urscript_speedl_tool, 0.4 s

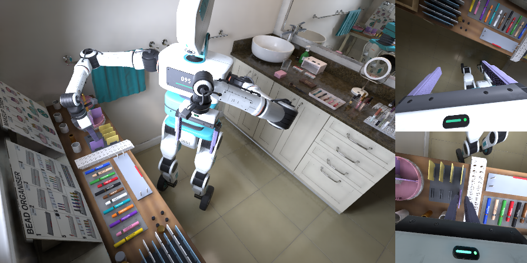R -442 863 818, 17 98 12, 59 0 -80, 20. L 53 608 585, 0 100 0, -92 0 40, 128. Base. Camera 961, 7 68 73, 99 -10 0

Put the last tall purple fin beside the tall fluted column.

speedl(in_tool([-0.016, -0.009, 0.057, 0.00, 0.00, -0.01]), a=5) # right
rq_move(216) # right
speedl(in_tool([0.000, 0.000, 0.000, 0.00, 0.00, 0.00]), a=5) # left
rq_move(0) # left
set_base([0.000, 0.000, 0.000])
